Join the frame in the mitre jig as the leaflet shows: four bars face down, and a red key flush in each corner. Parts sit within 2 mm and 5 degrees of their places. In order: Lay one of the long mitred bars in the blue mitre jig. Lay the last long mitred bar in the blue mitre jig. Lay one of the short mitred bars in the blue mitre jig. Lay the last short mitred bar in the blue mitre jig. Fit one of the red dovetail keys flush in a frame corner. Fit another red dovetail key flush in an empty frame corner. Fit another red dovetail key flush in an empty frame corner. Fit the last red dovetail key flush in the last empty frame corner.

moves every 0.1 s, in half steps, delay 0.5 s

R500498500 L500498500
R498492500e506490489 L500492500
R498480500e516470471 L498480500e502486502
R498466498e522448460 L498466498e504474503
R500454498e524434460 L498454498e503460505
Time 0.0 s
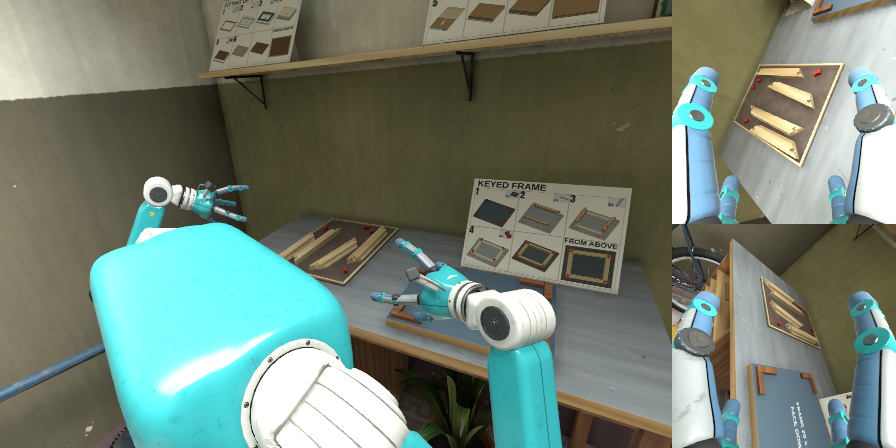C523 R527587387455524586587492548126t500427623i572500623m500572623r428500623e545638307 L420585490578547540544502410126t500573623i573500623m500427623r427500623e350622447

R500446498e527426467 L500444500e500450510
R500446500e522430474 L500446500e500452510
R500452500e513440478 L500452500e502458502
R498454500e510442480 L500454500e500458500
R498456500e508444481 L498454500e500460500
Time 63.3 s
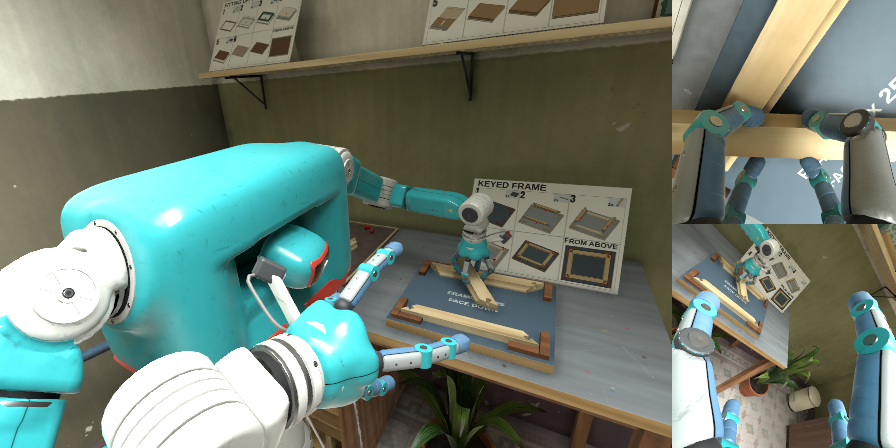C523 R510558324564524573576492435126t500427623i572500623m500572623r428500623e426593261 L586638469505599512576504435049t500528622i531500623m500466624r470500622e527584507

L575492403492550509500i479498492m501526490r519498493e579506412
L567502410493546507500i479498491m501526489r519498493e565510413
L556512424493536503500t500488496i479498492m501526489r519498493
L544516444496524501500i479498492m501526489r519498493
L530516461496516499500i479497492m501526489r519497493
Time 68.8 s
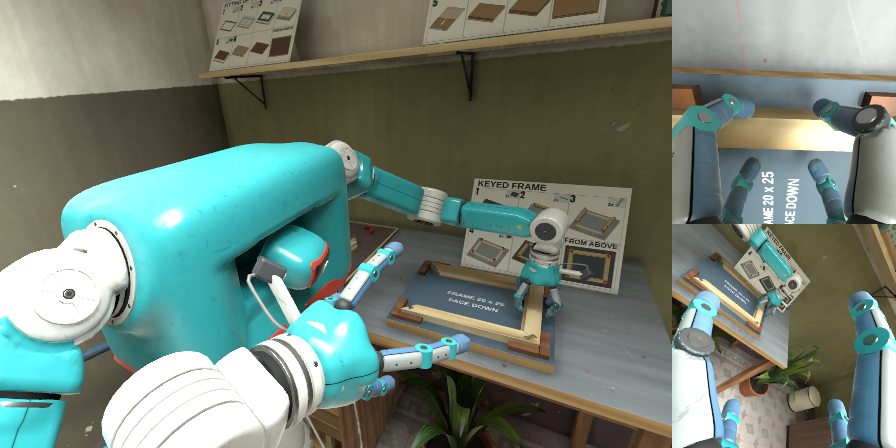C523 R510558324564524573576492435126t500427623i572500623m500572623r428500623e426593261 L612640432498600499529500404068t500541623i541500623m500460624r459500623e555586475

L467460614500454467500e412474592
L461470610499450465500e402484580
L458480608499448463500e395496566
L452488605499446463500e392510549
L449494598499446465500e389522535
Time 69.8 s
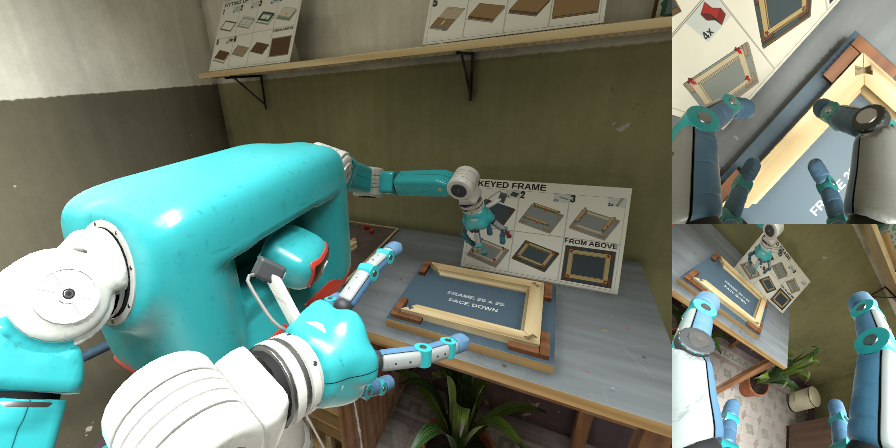C523 R510558324564524573576492435126t500427623i572500623m500572623r428500623e426593261 L598620484543589514580470448068t500541623i541500623m500460624r459500623e519578515

L419500575482438486500
L413500568482438486500
L410498561480440490500
L406498559475440495500
L404498552469442502500
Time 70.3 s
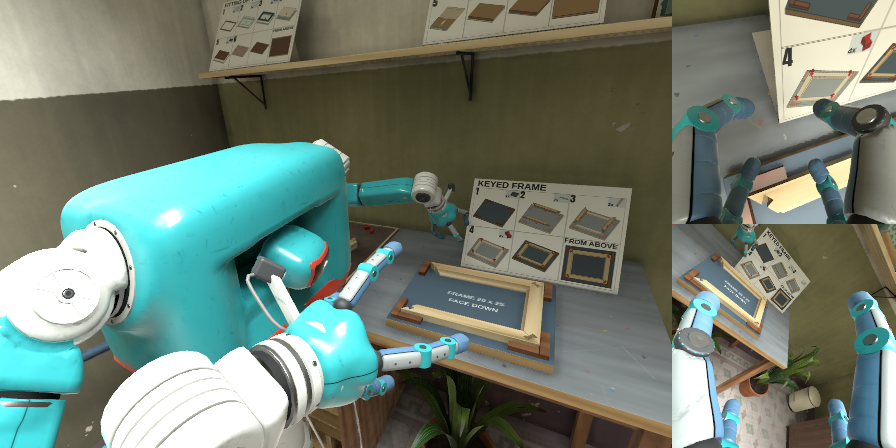C523 R510558324564524573576492435126t500427623i572500623m500572623r428500623e426593261 L581620509551579534585447497068t500541623i541500623m500460624r459500623e491587516

L401498545466444505500
L398500540466444507500
L395504536465446509500
L390510531465446511500
L385518526465446511500
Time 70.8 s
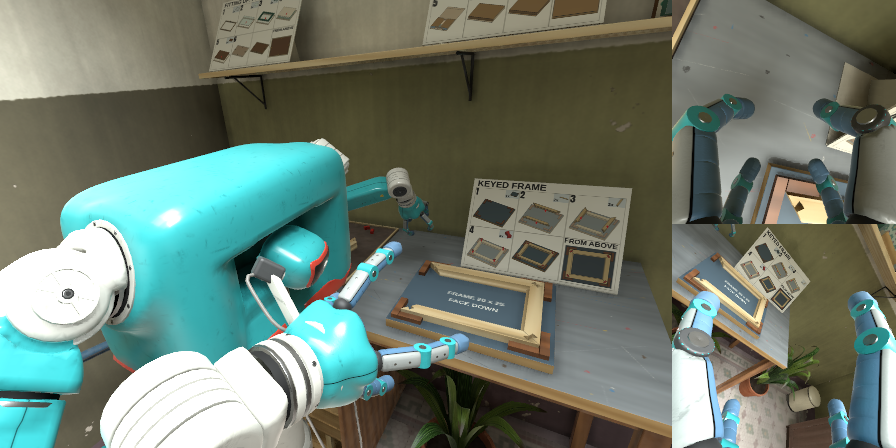C523 R510558324564524573576492435126t500427623i572500623m500572623r428500623e426593261 L557620526535583543565445552068t500541623i541500623m500460624r459500623e470593509

L380526520465450509500
L376534516468452508500
L385538511472458507500
L403540505477468503500
L426536501485478503500
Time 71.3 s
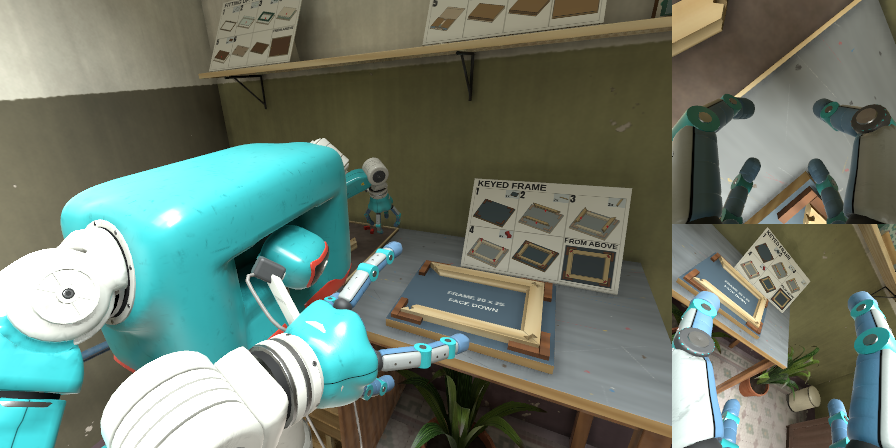C523 R510558324564524573576492435126t500427623i572500623m500572623r428500623e426593261 L527622535510596526530472591068t500541623i541500623m500460624r459500623e458594503

L447528499493484503500
L467518500498490502500e488508477
hold
L498500500
hold
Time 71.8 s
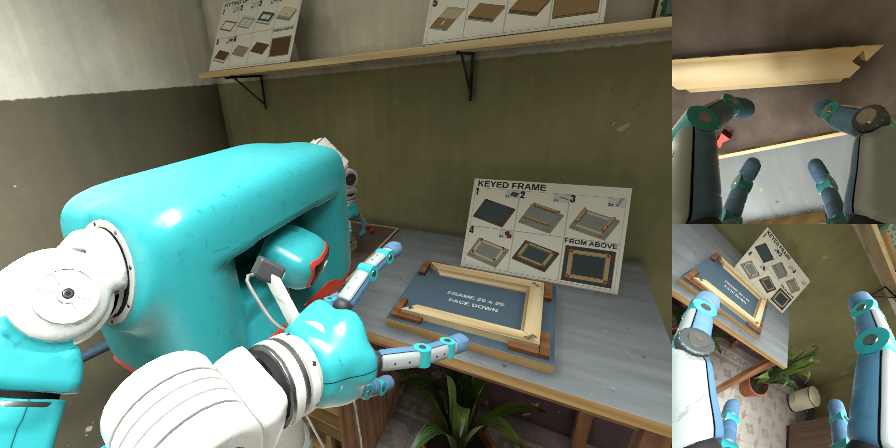C523 R510558324564524573576492435126t500427623i572500623m500572623r428500623e426593261 L496632537500600501493499600068t500541623i541500623m500460624r459500623e443594491

hold
L488510510500500498500
L478522520500502498500
L476534520500502498500
L481540514
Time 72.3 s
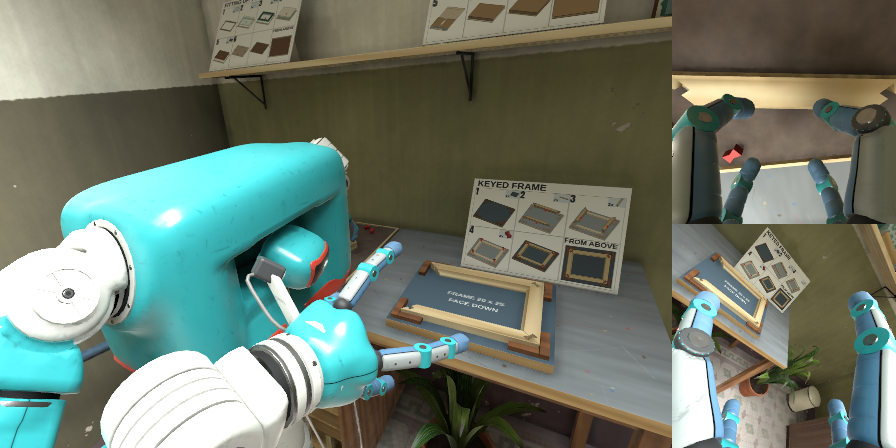C523 R510558324564524573576492435126t500427623i572500623m500572623r428500623e426593261 L492635537500600500488500599068t500541623i541500623m500460624r459500623e441595488

L488536508500500498500
L498528502
L500522500
L500516500
L500508500
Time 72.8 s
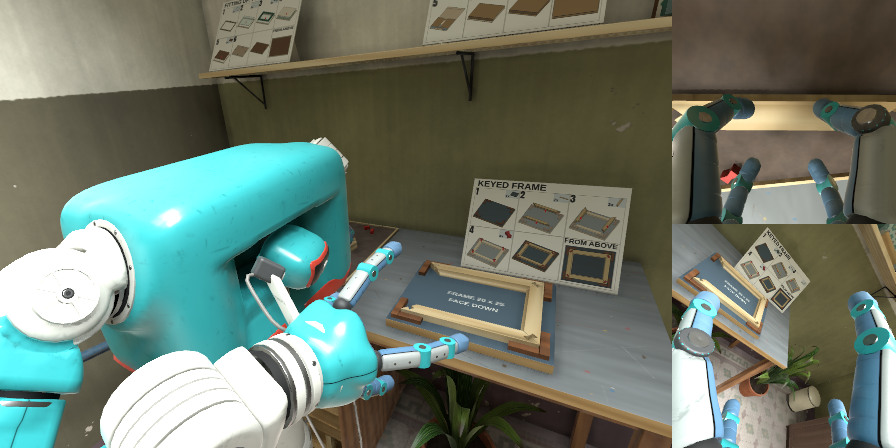C523 R509558324564524573576492435126t500427623i572500623m500572623r428500623e426593261 L488641541501600500489500599068t500541623i541500623m500460624r459500623e441595487

hold
hold
hold
Lt500492500i492500500m500509499r508500500
L500496500t500488500i488500500m500513499r512500500
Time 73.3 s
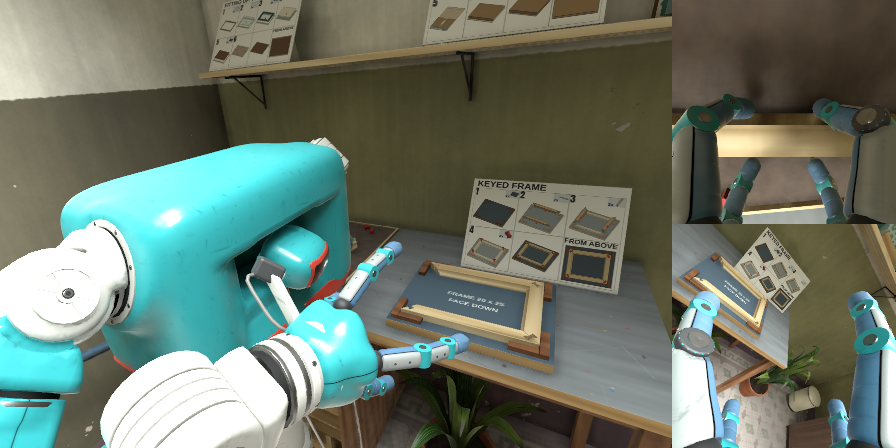C523 R510558324564524573576492435126t500427623i572500623m500572623r428500623e426593261 L487648541502600500489500599068t500541623i541500623m500460624r459500623e441597485

Lt500488500i488500500r512500500
L500496500t500488500i488500500m500499500r512500500
Lt500497498i495500498m500506498r506500498
Lt500491496i486500495m500516495r515500495
Lt500485493i479500491m500526490r524500490
Lt500484494i478500492m500527490r525500490
hold
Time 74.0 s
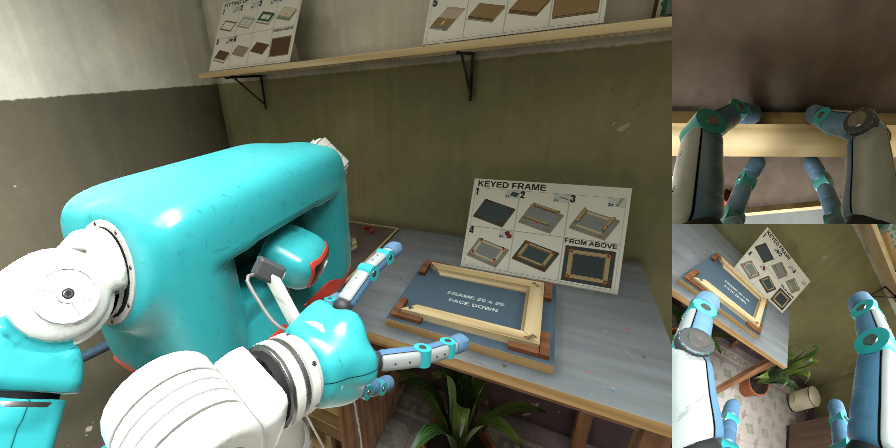C523 R510558324564524573576492435126t500427623i572500623m500572623r428500623e426593261 L487648541502600500489500599053t500533623i534500623m500466624r465500623e441597485

Li480499493r526499490
Li479500492m500526490r525500490
hold
hold
hold
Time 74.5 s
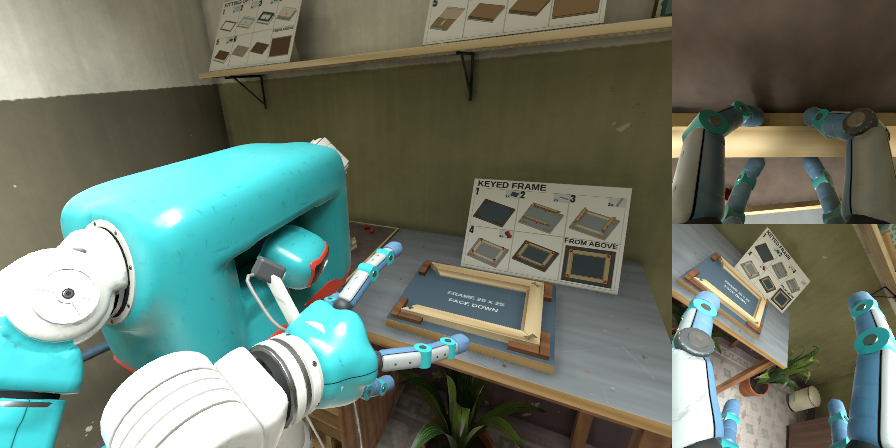C523 R510558324564524573576492435126t500427623i572500623m500572623r428500623e426593261 L487648541502600500489500599052t500531622i531500622m500466623r466500624e441597485

L500488500
L500472500
L502450500e494490507
L507430497
L519412488500498500500
L535398477
L547392469500496500500
L552392464e510458551
L558398457500494500500e506442558
